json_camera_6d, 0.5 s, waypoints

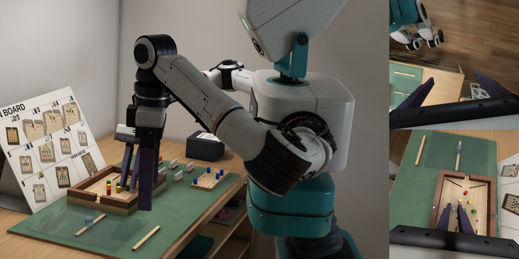R -194 158 1887, -20 97 -10, -93 -16 34, 20. L -86 112 1211, -7 96 27, -2 27 -96, 128. Base. Camera 733, 7 -96 -27
{"right": {"position": [-0.194, 0.158, 1.887], "rotation": [-0.314, -0.157, -0.936, -0.928, -0.158, 0.338], "gripper": 0.020}, "left": {"position": [-0.086, 0.112, 1.211], "rotation": [0.998, 0.068, 0.001, -0.018, 0.273, -0.962], "gripper": 0.128}, "base": [0.000, 0.000, 0.000]}

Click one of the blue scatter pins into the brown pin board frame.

{"right": {"position": [-0.146, 0.118, 1.902], "rotation": [-0.308, -0.155, -0.939, -0.929, -0.163, 0.332], "gripper": 0.020}, "left": {"position": [-0.087, 0.112, 1.211], "rotation": [0.998, 0.068, 0.001, -0.017, 0.273, -0.962], "gripper": 0.128}, "base": [-0.001, 0.000, 0.001]}
